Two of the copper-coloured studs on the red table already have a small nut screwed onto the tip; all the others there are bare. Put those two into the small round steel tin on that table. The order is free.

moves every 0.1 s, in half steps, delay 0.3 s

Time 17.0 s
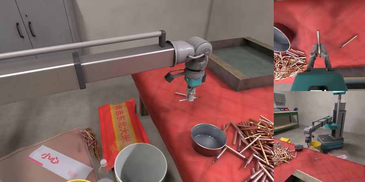C535 R546608391500600500478500598007e523559382

R502500495
R501500488
R503500479
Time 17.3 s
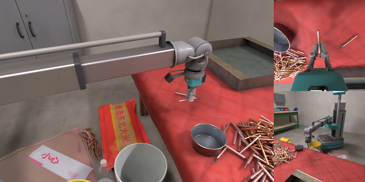C535 R546608391500600500478500598007e523559382

R504500471
R506500462
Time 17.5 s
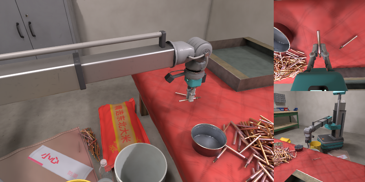C535 R546608390500600500478500598007e523559382

R507500455
R511500448
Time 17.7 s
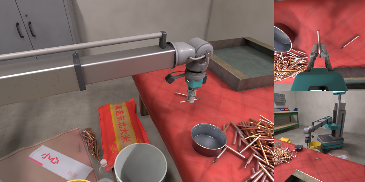C535 R546608388500600500478500598007e523559380

R512500446
R511500444
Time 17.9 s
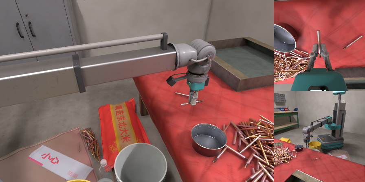C535 R547608385500600500478500598007e523559376

R510500442
R511500444
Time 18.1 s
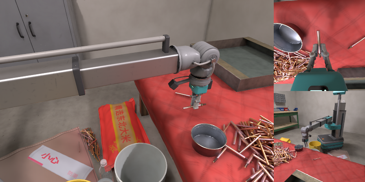C535 R548608378500600500478500598007e524559371

R510500447
R510500447
